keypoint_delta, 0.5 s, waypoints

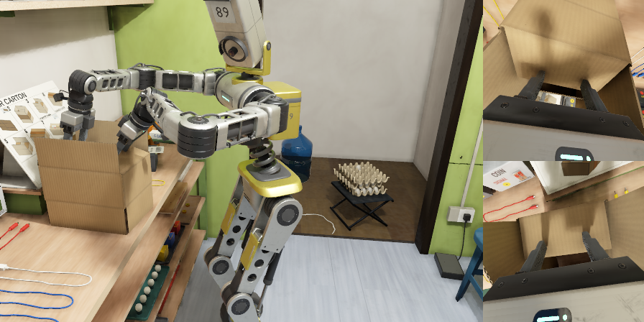R -511 440 1165, -26 96 1, 19 4 98, 70. L -364 443 1137, -59 80 11, -19 0 -98, 70. Base. Camera 675, 1 38 92, 100 -1 0

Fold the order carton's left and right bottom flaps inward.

R502514495502504502503498511 L499511499497498504494498495 B500500500
